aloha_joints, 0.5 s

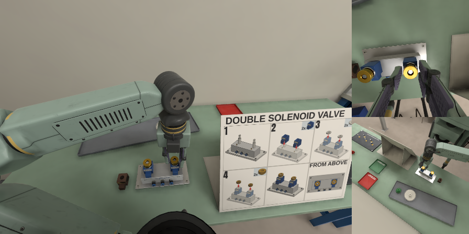R joints -83 111 56 140 50 94 -65, 472 8 103, 0 0 -100, -1 -100 0, 33. Torso joints 556. Base. Camera 241 1 475, 77 1 -64, 1 -100 0
[-1.445, 1.942, 0.970, 2.440, 0.877, 1.632, -1.129, 0.28, 0.556, 0.000, 0.000, 0.000]

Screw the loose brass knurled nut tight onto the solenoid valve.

[-1.396, 1.875, 0.954, 2.440, 0.901, 1.696, -1.235, 0.18, 0.556, 0.000, 0.000, 0.000]
